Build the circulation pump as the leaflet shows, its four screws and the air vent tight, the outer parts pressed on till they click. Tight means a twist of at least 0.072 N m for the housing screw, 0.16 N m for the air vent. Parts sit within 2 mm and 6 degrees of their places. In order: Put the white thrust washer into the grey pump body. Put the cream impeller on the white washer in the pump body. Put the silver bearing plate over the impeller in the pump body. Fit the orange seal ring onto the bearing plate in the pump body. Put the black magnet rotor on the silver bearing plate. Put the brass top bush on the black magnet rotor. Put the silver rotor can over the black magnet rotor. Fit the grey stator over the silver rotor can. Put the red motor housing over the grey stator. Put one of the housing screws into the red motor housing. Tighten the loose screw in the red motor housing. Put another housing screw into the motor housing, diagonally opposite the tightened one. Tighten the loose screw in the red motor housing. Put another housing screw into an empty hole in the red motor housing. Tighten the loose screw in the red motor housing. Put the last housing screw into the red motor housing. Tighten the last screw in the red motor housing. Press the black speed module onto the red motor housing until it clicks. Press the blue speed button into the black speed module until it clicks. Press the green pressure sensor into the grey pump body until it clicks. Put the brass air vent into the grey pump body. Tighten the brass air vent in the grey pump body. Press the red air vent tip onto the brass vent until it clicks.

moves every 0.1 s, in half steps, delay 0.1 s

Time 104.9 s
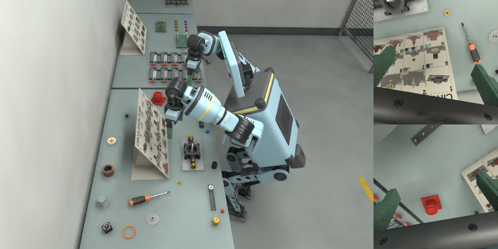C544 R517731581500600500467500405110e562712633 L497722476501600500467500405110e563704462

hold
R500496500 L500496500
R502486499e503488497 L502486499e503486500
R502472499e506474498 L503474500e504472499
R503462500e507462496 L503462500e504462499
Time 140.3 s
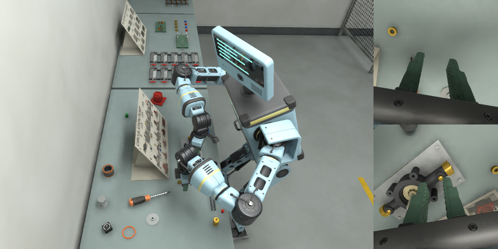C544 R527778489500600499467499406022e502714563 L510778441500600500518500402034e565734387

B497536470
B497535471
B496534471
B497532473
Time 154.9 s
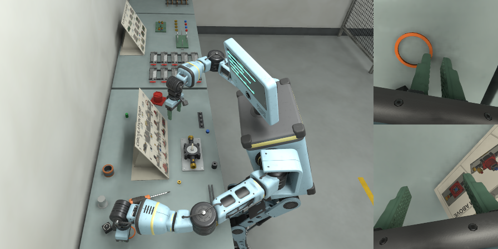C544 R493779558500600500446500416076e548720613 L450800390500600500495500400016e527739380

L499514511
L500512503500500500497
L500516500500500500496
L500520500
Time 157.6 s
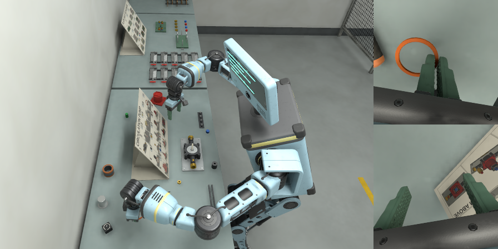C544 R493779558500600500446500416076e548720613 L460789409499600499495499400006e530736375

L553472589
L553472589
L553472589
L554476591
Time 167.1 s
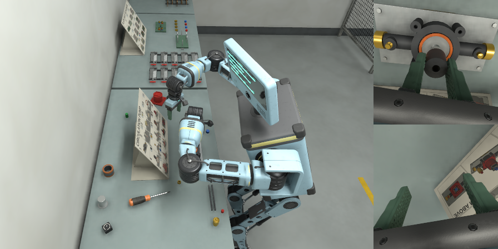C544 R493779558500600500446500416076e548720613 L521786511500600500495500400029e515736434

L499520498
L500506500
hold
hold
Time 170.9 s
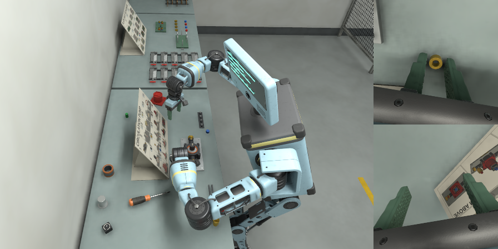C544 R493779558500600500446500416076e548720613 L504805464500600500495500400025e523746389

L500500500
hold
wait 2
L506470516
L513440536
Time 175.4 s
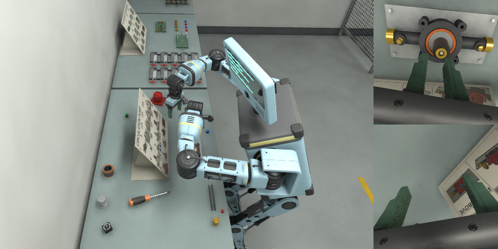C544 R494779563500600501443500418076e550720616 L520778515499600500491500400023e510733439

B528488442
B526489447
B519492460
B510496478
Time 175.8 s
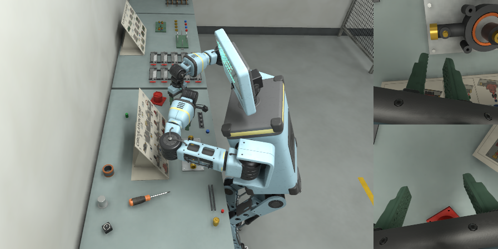C544 R496779586500600500431500427076e562720631 L514778535500600500476500403023e492733463

hold
hold
hold
hold
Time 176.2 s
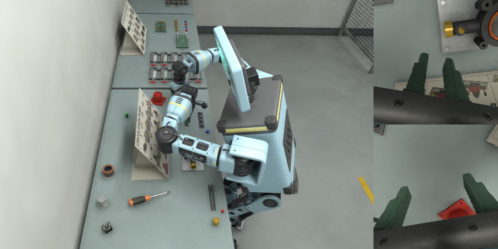C544 R498779594500600500427500431076e565720634 L514778542500600500471500404023e489733469

hold
hold
hold
L487498464500500500529
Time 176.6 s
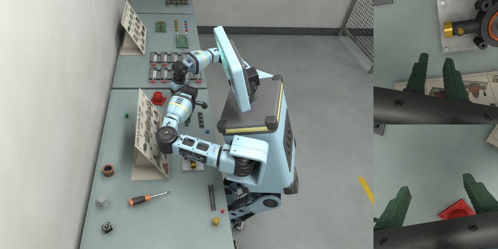C544 R498779594500600500427500431076e565720634 L513778542500600500471500404023e489733469

L473496428
L466496408
L465496401
L465496401
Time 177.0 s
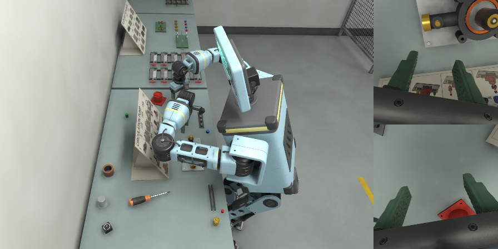C544 R498779594500600500427500431076e565720634 L509777529499600500471500404052e485733456

L464496399e494496392
L464498399e503494390
L462498398
L462500398
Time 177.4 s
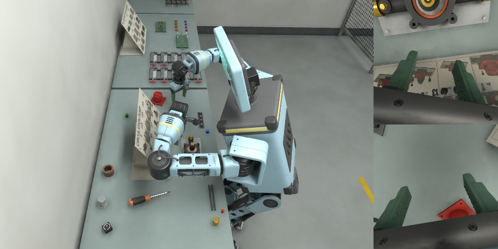C544 R498779594500600500427500431076e565720634 L500777507499600500471500404052e484733432

L464502399
L464500399
L465500398
L464502399
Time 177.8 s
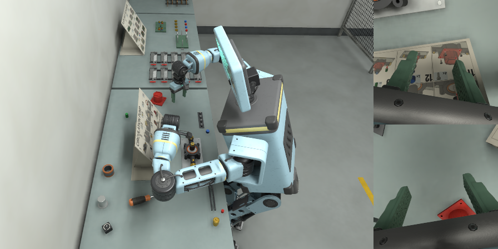C544 R498779594500600500427500431076e565720634 L492777485500600500471500404052e490734408

L464504399e554490409
L462504398
L461504399
L456506403
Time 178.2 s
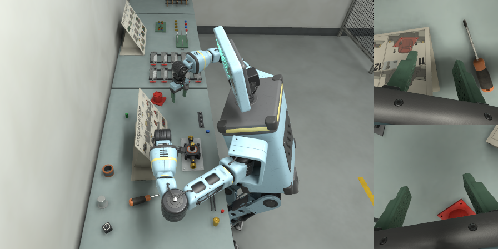C544 R498779594500600500427500431076e565720634 L484777462500600500471500404052e502733387

L446508412
L424508436
L407510459
L399510471
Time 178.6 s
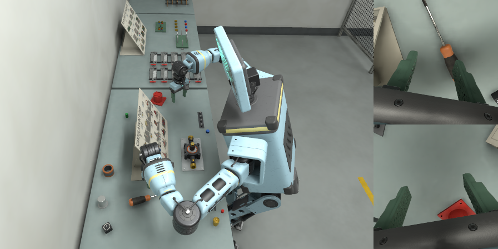C544 R498779594500600500427500431076e565720634 L474779445500600500471500404052e511732378

L395512477e468500533
L395512477e463498540
L395510477e460500545
L397514478
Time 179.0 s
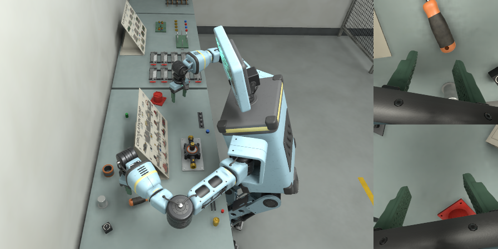C544 R498779594500600500427500431076e565720634 L448781438501600500471501404052e504733384

L397512478
L401514480
L411516482e458494573
L429518488e462492569
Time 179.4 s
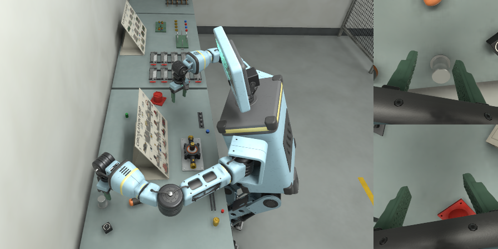C544 R498779594500600500427500431076e565720634 L426784432501600501471501404052e495734397

L448518492
L472514498
hold
hold
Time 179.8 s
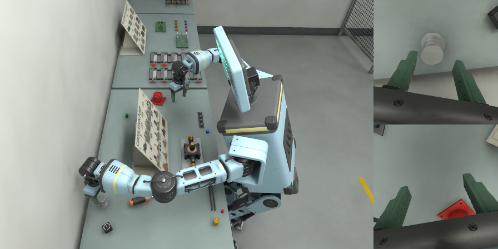C544 R498779594500600500427500431076e565720634 L415788430501600500471501404052e489733409

hold
L501510504
L505522509
L504532507
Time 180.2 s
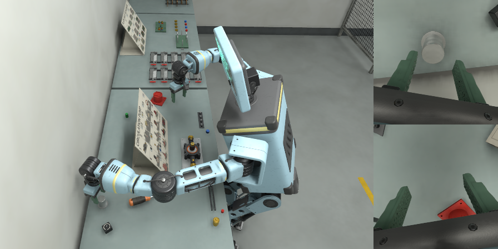C544 R498779594500600500427500431076e565720634 L415789431500600500471500404052e489734409

L501538502500500500492
L500534500
L500528500
L500516500
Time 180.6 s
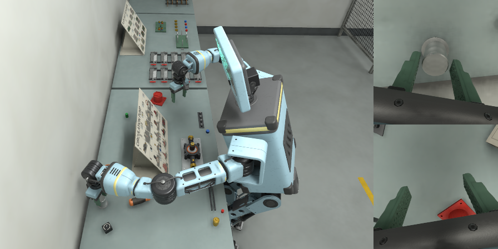C544 R498779594500600500427500431076e565720634 L415796431500600500471500404044e489737409

L500506500
hold
hold
L500500500500500500482
hold
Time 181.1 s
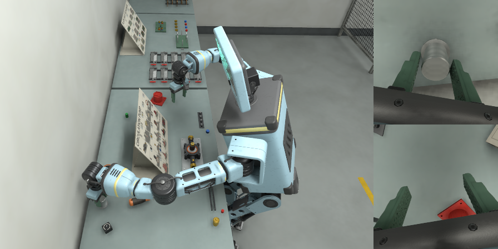C544 R498779594500600500427500431076e565720634 L415798431500600500471500404044e489738410

hold
hold
hold
hold
L514470504
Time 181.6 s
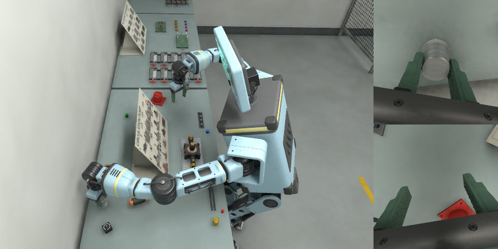C544 R498779594500600500427500431076e565720634 L415798432500600500471500404035e489738410

L531442508
L553440512
L575456517e532480433
L589466521
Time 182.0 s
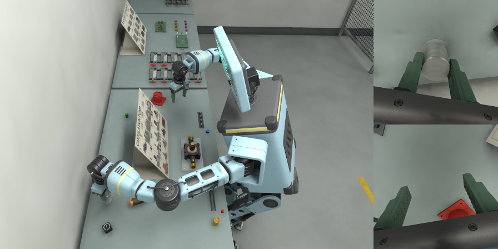C544 R498779594500600500427500431076e565720634 L422789433499600500471500404035e493735401

L596468523
L597470524
L599470523
L599472523
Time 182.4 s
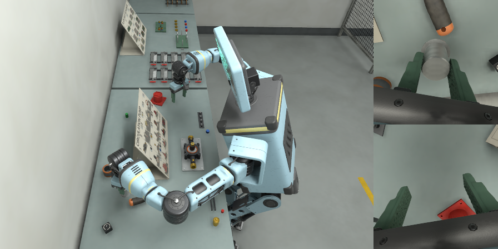C544 R498779594500600500427500431076e565720634 L445781438499600500471499404035e502733387

L599474523
L597476524e529486470
L599478526
L594478538
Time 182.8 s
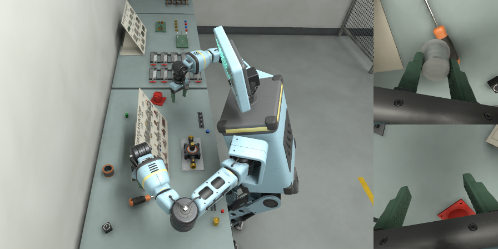C544 R498779594500600500427500431076e565720634 L467776443499600500471499404035e509731379

L584480554
L573482572
L562484584
L556484589e446492563
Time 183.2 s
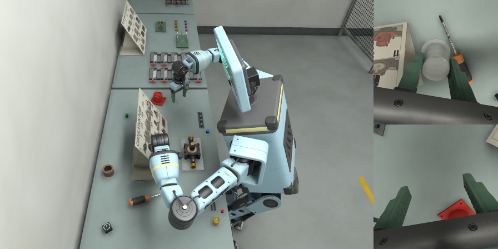C544 R498779594500600500427500431076e565720634 L484772455499600499471499404035e508730381

L557488591e445488568
L557492588502500499500
L557494588
L556496589
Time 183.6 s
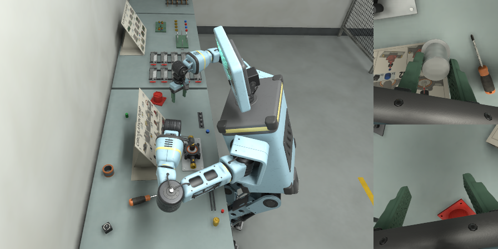C544 R498779594500600500427500431076e565720634 L497770474500600499471499404035e496728396

L556500589
L557502588
L557504588e472492606
L553508583e482492605
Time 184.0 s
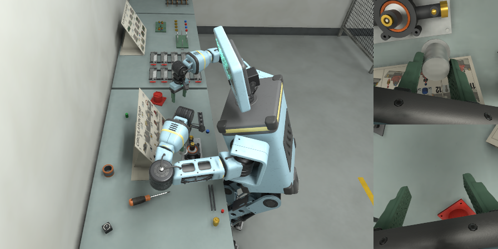C544 R498779594500600500427500431076e565720634 L509770494500600500471500404035e486727418

L550512576
L541514563
L529518546
L517514525
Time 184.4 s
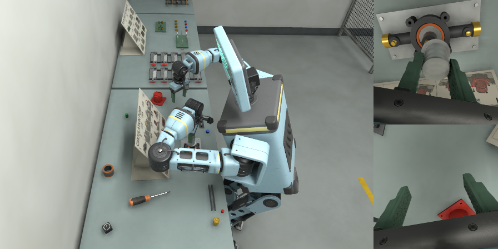C544 R498779595500600500427500431076e565720634 L519773509500600500471500404035e483727440

L507506508500498500500
hold
hold
L497506497
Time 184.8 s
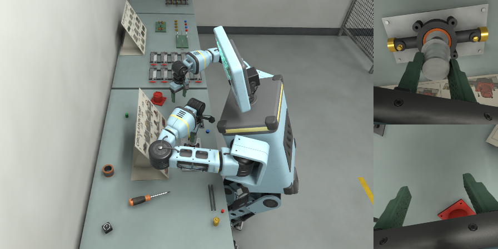C544 R498779594500600500427500431076e565720634 L521774511500600500472500404035e483728444

L496512495
L497516497
L499520498
L500528500
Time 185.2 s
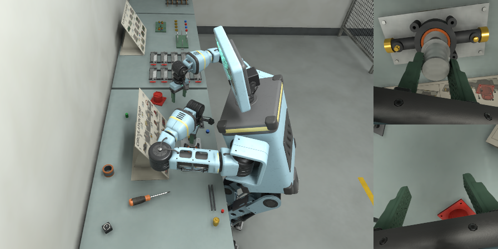C544 R498779594500600500427500431076e565720634 L520777511500600500472500404035e483730443

L500534500
L500538500
L499536498
L502522499
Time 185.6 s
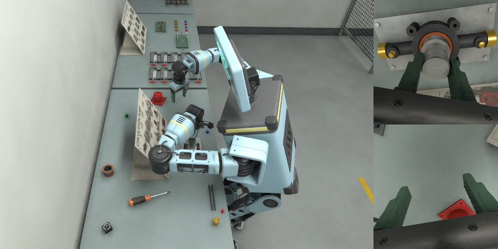C544 R498779594500600500427500431076e565720634 L520785511500600500472500404035e484734443

hold
L500500500
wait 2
L500506500
L500512500
